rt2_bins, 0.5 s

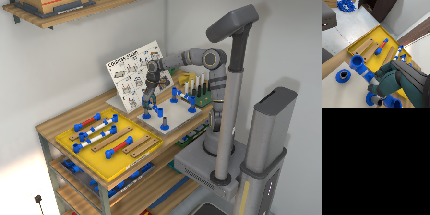R 451 36 132, -5 -34 -94, 12 93 -34, 14, tips 13 27 104, 17 53 105, 3 54 105. Base. Camera -548 1044 1097, 56 -60 -57, -73 -68 0

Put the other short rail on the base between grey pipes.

0 128 121 119 129 127 138 255 128 128 128 128 128 128 128 128 128 128 128 128
